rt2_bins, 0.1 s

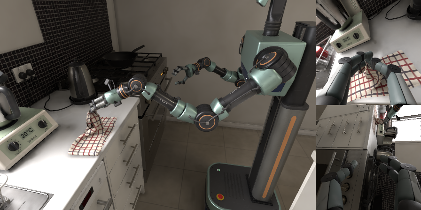R 498 -142 979, 71 66 -26, 19 18 97, 52, tips 0 -35 146, 12 34 147, -12 34 147. L 793 363 1014, 85 19 -48, -9 -86 -50, 0, tips 0 2 141, 12 3 142, -12 -7 146. Camera 345 1008 1432, 20 -85 -49, -97 -22 -2

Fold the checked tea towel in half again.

0 128 128 128 128 128 128 149 128 128 128 128 128 128 128 128 128 127 129 129 122 125 128 255 128 128 128 128 128 128 128 128 128
